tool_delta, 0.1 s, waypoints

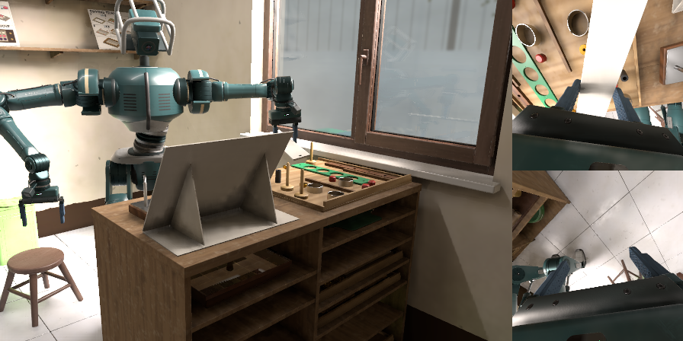R -739 561 1434, 0 100 0, -96 0 -29, 110. L 114 288 1571, 7 99 8, -97 9 -21, 59. Base. Camera 1244, 0 25 97, 100 -2 0

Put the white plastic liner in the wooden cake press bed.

R500500499500500500500 L509546492495501525494 B500500500
